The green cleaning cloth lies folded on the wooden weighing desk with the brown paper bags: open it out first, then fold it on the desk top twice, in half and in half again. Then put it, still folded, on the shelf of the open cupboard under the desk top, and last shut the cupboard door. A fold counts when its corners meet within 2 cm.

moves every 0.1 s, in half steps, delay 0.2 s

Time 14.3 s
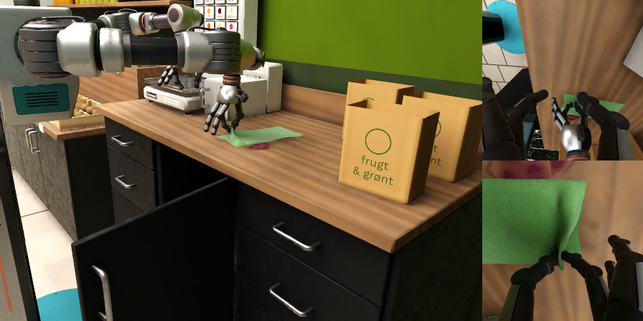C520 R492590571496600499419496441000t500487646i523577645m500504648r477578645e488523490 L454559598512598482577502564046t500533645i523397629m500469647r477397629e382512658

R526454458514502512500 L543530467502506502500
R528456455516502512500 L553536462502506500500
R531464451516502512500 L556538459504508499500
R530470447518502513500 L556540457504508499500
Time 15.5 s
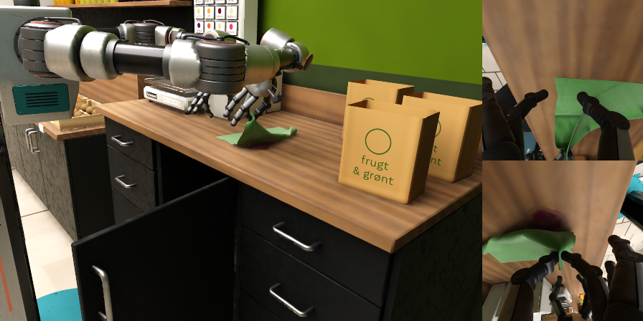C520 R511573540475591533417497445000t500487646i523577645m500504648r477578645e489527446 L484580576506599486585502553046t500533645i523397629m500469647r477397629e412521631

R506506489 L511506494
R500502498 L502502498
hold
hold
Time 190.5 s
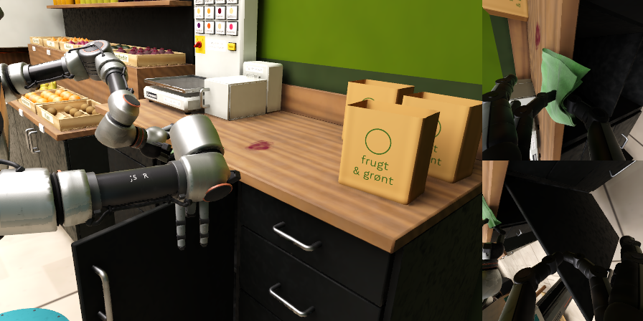C520 R473598439484579559520561424000t500493644i523591638m500507646r477593638e414559357 L456599528569543558468590472000t500505644i523423645m500487647r477423645e389536563

L429540472493498509500e507524495
L440556491495498507500e509536503
L455572513e508542511
L468584531
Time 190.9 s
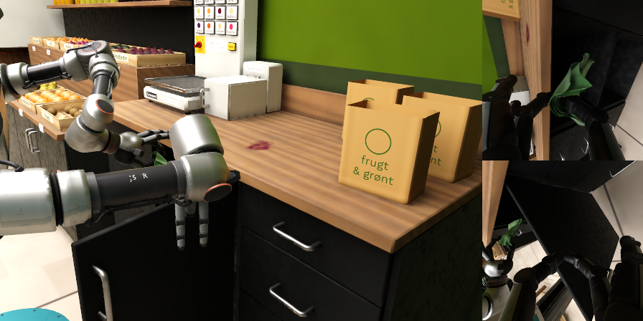C520 R473598439484579559520561424000t500493644i523591638m500507646r477593638e414559357 L439603519567548556463588469000t500505644i523423645m500487647r477423645e390537560

L474590540
L476590542
L478590542498500502500
L482586543
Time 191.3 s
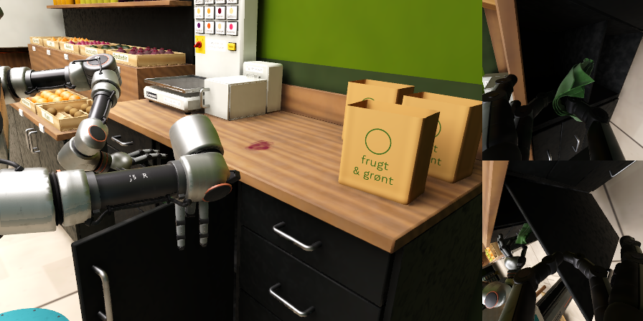C520 R473598439484579559520561424000t500493644i523591638m500507646r477593638e414559357 L431621525566549556463587468000t500505644i523423645m500487647r477423645e391548562

L495578549502500500500
Re502500500 L511570557503500495500e496544525
L523558559505500493500e494538525
L531546556505500495500
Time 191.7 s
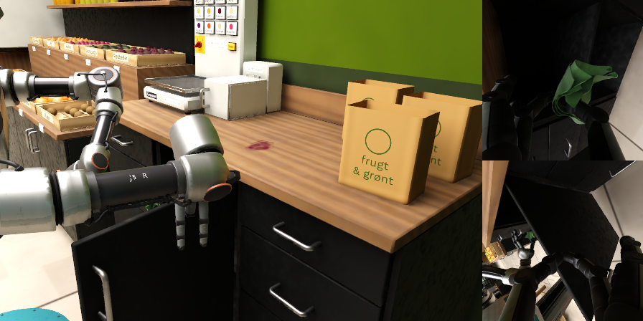C520 R473598439484579559520561424000t500493644i523591638m500507646r477593638e414559357 L428640535566549556462587469000t500505644i523423645m500487647r477423645e391558566

L532538548503500495500
L528528540503500495500
L516516524
hold
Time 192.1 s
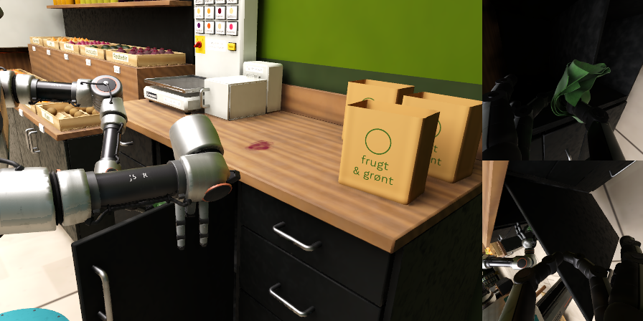C520 R473598439484579559520561424000t500493644i523591638m500507646r477593638e414559357 L435652548568544558467590472000t500505644i523423645m500487647r477423645e390565571

hold
hold
hold
hold
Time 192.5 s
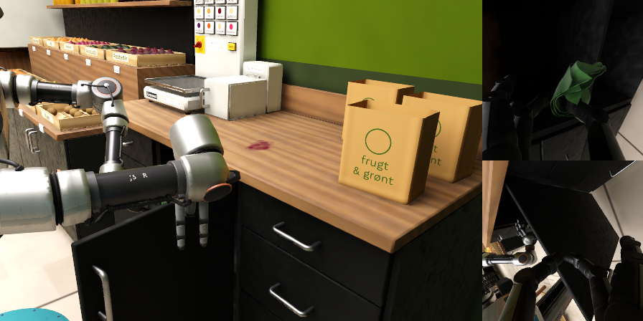C520 R473598439484579559520561424000t500493644i523591638m500507646r477593638e414559357 L437654551569543559467590472000t500505644i523423645m500487647r477423645e390567572

hold
hold
Rt500503499
hold
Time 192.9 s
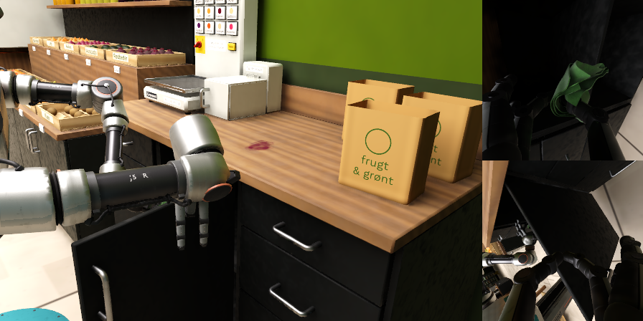C520 R473598439484579559520561424000t500493644i523591638m500507646r477593638e414559357 L437654551569543559467590472000t500505644i523423645m500487647r477423645e390566572

hold
hold
hold
hold
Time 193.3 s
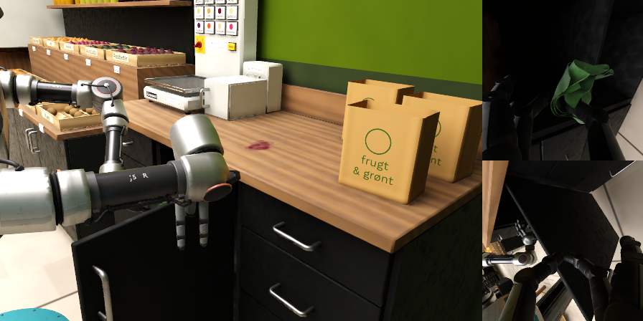C520 R473598439484579559520561424000t500493644i523591638m500507646r477593638e414559357 L437654551569543559467590472000t500505644i523423645m500487647r477423645e390566572

hold
hold
Rt500502499
hold
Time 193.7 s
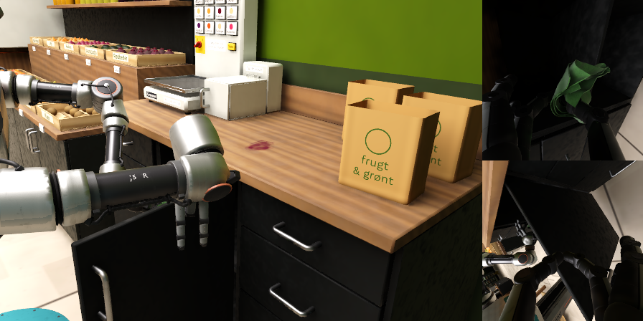C520 R473598439484579559520561424000t500493644i523591638m500507646r477593637e414559357 L437654551569543559467590472000t500505644i523423645m500487647r477423645e390566572

hold
hold
hold
L519504515502500498500
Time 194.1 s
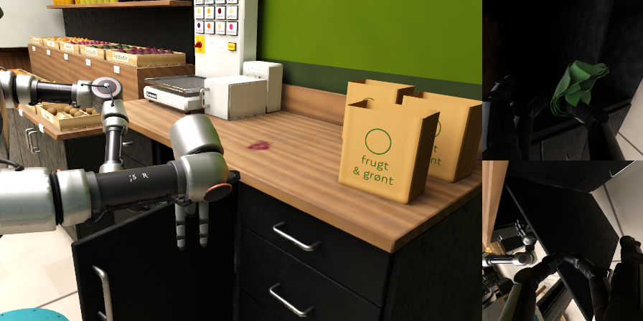C520 R473598439484579559520561424000t500493644i523591638m500507646r477593637e414559357 L436654551569543559467590472000t500505644i523423645m500487647r477423645e390566572

L537510531
L551516545
L563520553502500498500
L567520556
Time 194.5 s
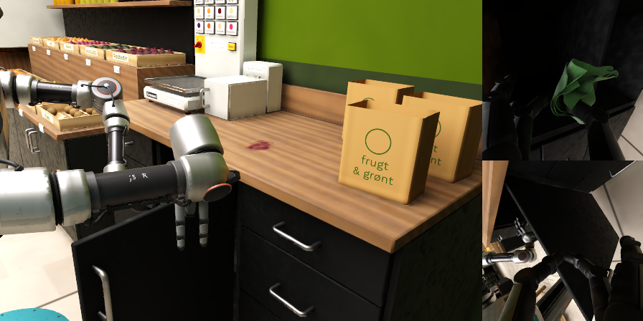C520 R473598439484579559520561424000t500493644i523591638m500507646r477593637e414559357 L441655554569541559468591473000t500505644i523423645m500487647r477423645e389567573

L568518560502502498500
L568516560502502498500
L568514560
L568514562500502498500
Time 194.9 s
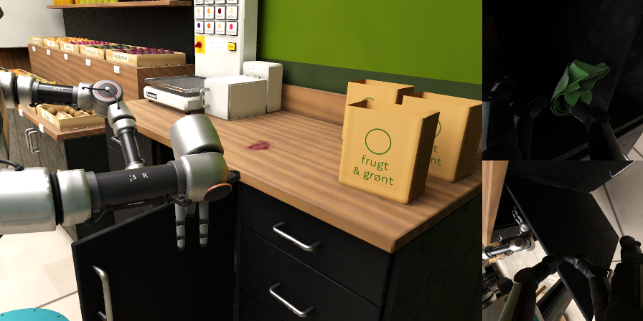C520 R473598439484579559520561424000t500493644i523591638m500507646r477593637e414559357 L455659567570539560470592475000t500505644i523423645m500487647r477423645e388570576

L569512564
L569510564502502498500
L568512562
L568512562500500498500
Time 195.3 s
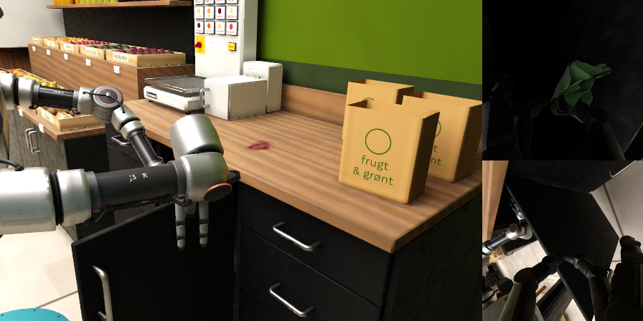C520 R473598439484579559520561424000t500493644i523591638m500507646r477593637e414559357 L471662581570538560471592476000t500505644i523423645m500487647r477423645e387575577

L566514559
L549524541496502503500
L527534520493502505500
L505548495490502512500
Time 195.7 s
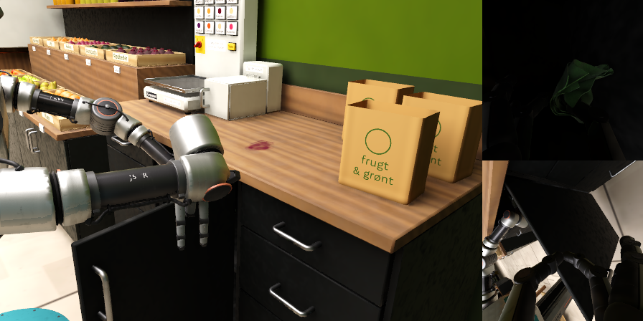C520 R473598439484579559520561424000t500493644i523591638m500507646r477593637e414559357 L486665594570537561472593476000t500505644i523423645m500487647r477423645e386586572

L485558468486502516500
L477548459486500516500
L480536461486500514500
L485528468488500512500
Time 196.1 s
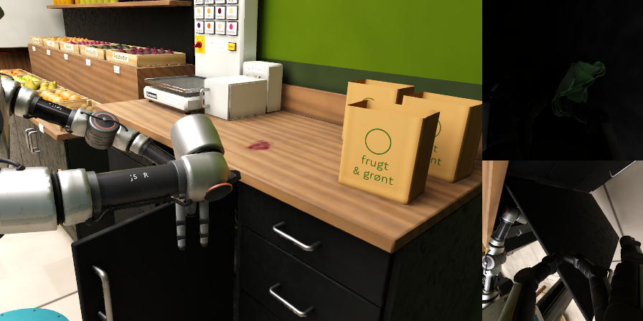C520 R473598439484579559520561424000t500493644i523591638m500507646r477593637e414559357 L488675594567547557464588470000t500505644i523423645m500487647r477423645e384594565

L488520477491500509500
L494510487
L499502496498500502500
L500500500
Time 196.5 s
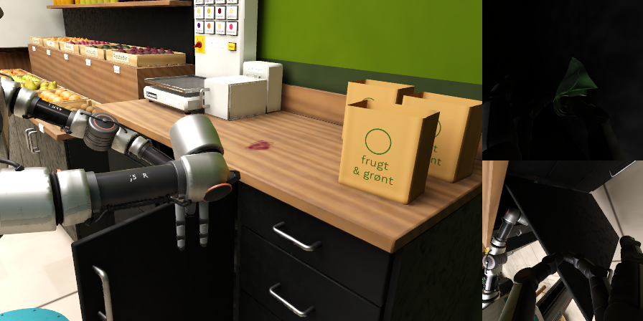C520 R473598439484579559520561424000t500493644i523591638m500507646r477593637e414559357 L484682586562558553456582463000t500505644i523423645m500487647r477423645e384595565

hold
hold
hold
hold
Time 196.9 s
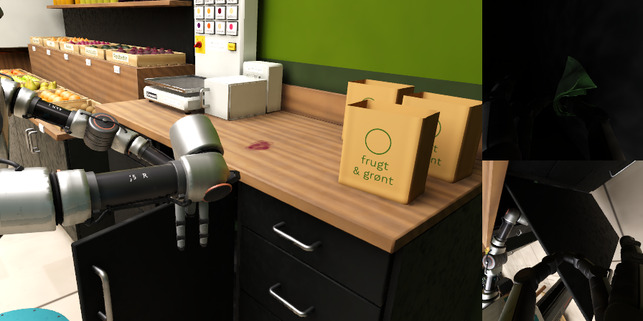C520 R473598439484579559520561424000t500493644i523591638m500507646r477593637e414559357 L484682586561559553455581462000t500505644i523423645m500487647r477423645e384595565

L500504488495500507500
L499506478490500512500
L498508472486502514500
L498508474486500516500
L500508472486500516500
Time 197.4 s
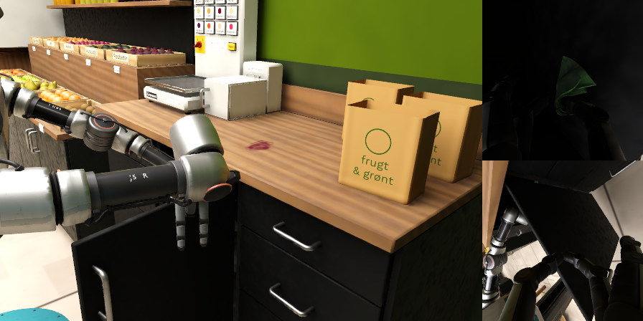C520 R473598439484579559520561424000t500493644i523591638m500507646r477593637e414559357 L483684583558565549450576458000t500505644i523423645m500487647r477423645e384595564

L500506472486500514500
L500506474488500514500
L499508480490500512500
L498506486493500507500
